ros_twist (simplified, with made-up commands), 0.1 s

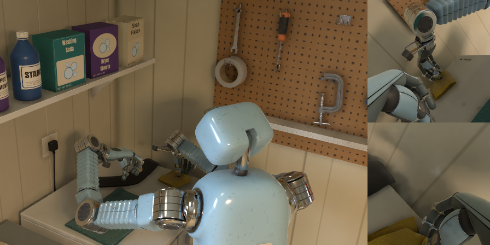R 711 -29 884, -13 9 -99, 83 -54 -15, 11, tips 17 74 127, 25 101 128, 7 101 128, -11 101 123, -28 103 106. L 620 207 953, 4 -7 -100, -46 88 -8, 37, tips 16 -62 127, 24 -116 127, 7 -116 128, -11 -117 122, -27 -120 107. Camera -929 479 1836, 88 -28 -39, -28 -96 5

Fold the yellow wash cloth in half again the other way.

right_twist: {linear: {x: 0.000, y: 0.000, z: 0.000}, angular: {x: 0.00, y: 0.00, z: 0.00}}
right_gripper: {position: 0.000}
right_thumb: {thumb_x: 0.000, thumb_y: 0.000, thumb_z: 0.000}
right_index: {index_x: 0.000, index_y: -0.017, index_z: 0.000}
right_middle: {middle_x: 0.000, middle_y: -0.015, middle_z: 0.000}
right_ring: {ring_x: 0.000, ring_y: -0.016, ring_z: 0.000}
right_little: {little_x: 0.000, little_y: -0.016, little_z: 0.000}
left_twist: {linear: {x: 0.000, y: 0.000, z: 0.000}, angular: {x: 0.00, y: 0.00, z: 0.00}}
left_gripper: {position: 0.037}
left_thumb: {thumb_x: 0.000, thumb_y: 0.000, thumb_z: 0.000}
left_index: {index_x: 0.000, index_y: 0.000, index_z: 0.000}
left_middle: {middle_x: 0.000, middle_y: 0.000, middle_z: 0.000}
left_ring: {ring_x: 0.000, ring_y: 0.000, ring_z: 0.000}
left_little: {little_x: 0.000, little_y: 0.000, little_z: 0.000}
